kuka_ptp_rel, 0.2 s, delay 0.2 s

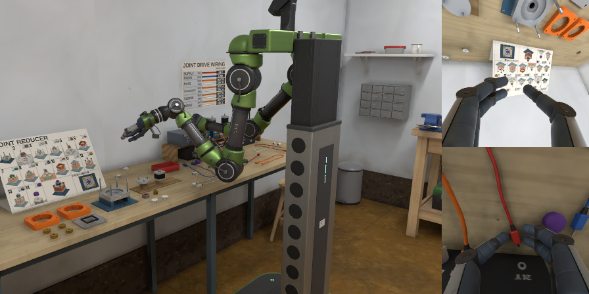R joints -14 35 62 -40 -95 -90, 681 -141 837, 5 1 -100, -19 98 0, 21, tips 0 -20 145, 12 19 146, -12 19 146. L joints 23 3 138 -46 -80 -98, 493 494 1091, 69 40 -60, -33 91 23, 25, tips 0 21 146, 12 -20 146, -12 -20 146. Torso joints 599. Base. Camera -892 1448 1443, 65 -72 -24, -75 -67 0

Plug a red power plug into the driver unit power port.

R: PTP_REL {A1 -0.04, A2 -0.37, A3 0.35, A4 -0.12, A5 0.32, A6 -0.23}
R: GRIP(23.9)
R: SET_thumb({thumb_x 0.0, thumb_y -2.8, thumb_z 0.5})
R: SET_index({index_x 0.0, index_y 1.7, index_z -0.1})
R: SET_middle({middle_x 0.0, middle_y 2.0, middle_z 0.0})
L: PTP_REL {A1 -0.05, A2 0.03, A3 -0.04, A4 -0.05, A5 -0.01, A6 0.02}
L: GRIP(24.8)
